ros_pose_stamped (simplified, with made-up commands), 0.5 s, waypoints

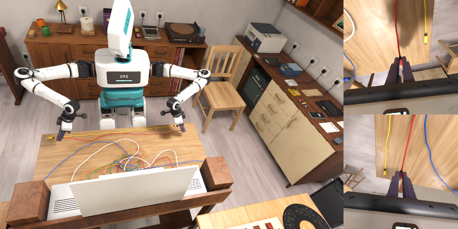R 373 -390 76, 5 -42 -91, 99 11 0, 10. L 391 372 80, 5 42 -91, -99 11 -1, 11. Base. Camera 1222 -79 1151, -65 27 -71, 23 96 16
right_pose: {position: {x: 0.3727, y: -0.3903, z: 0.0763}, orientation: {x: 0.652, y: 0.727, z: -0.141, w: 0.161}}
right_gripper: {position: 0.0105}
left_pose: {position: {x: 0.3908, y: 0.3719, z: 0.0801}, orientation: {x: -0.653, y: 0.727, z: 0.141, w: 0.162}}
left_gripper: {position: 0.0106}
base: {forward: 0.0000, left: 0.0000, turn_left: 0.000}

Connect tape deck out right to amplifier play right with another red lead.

right_pose: {position: {x: 0.4567, y: -0.3775, z: 0.0816}, orientation: {x: 0.460, y: 0.861, z: -0.103, w: 0.192}}
right_gripper: {position: 0.0004}
left_pose: {position: {x: 0.5292, y: 0.2746, z: 0.0890}, orientation: {x: -0.465, y: 0.861, z: 0.080, w: 0.190}}
left_gripper: {position: 0.0000}
base: {forward: 0.0001, left: 0.0000, turn_left: 0.000}
